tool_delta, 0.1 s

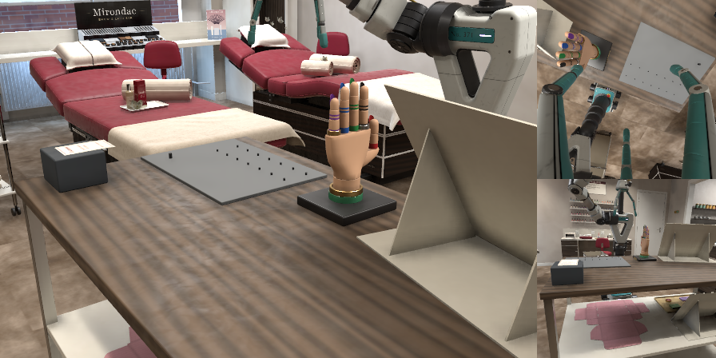R 60 114 1195, 0 100 0, -46 0 89, 175, tips 0 -96 200, 83 48 199, -83 48 199. Base. Camera 1285, -1 33 94, 100 2 0

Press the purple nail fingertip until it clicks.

done
